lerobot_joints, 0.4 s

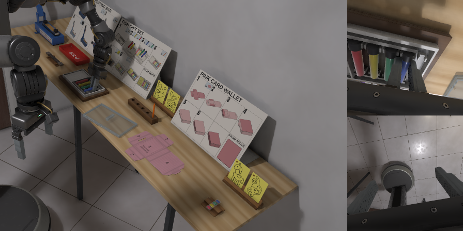R joints 116 27 -111 85 -84 24 145, 577 -259 431, 0 0 -100, 0 -100 0, 110. L joints 48 78 -105 84 -40 11 -23, 242 581 30, -12 -23 -97, 89 -46 0, 14. Torso joints 893. Base. Camera 1199 -946 1226, -25 76 -60, 91 39 11
{"right_j1.pos": 116.1, "right_j2.pos": 27.2, "right_j3.pos": -111.0, "right_j4.pos": 85.4, "right_j5.pos": -83.6, "right_j6.pos": 23.6, "right_j7.pos": 145.2, "right_grip.pos": 100, "left_j1.pos": 48.3, "left_j2.pos": 78.1, "left_j3.pos": -104.8, "left_j4.pos": 83.8, "left_j5.pos": -39.6, "left_j6.pos": 11.5, "left_j7.pos": -22.6, "left_grip.pos": 12, "t1.pos": 892.5, "forward.pos": 0.0, "left.pos": 0.0, "turn_left.pos": 0.0}

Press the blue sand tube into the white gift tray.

{"right_j1.pos": 116.2, "right_j2.pos": 27.3, "right_j3.pos": -110.9, "right_j4.pos": 85.5, "right_j5.pos": -83.7, "right_j6.pos": 23.7, "right_j7.pos": 145.2, "right_grip.pos": 100, "left_j1.pos": 48.7, "left_j2.pos": 79.0, "left_j3.pos": -104.4, "left_j4.pos": 85.3, "left_j5.pos": -40.2, "left_j6.pos": 10.6, "left_j7.pos": -22.3, "left_grip.pos": 0, "t1.pos": 892.1, "forward.pos": 0.0, "left.pos": 0.0, "turn_left.pos": 0.0}
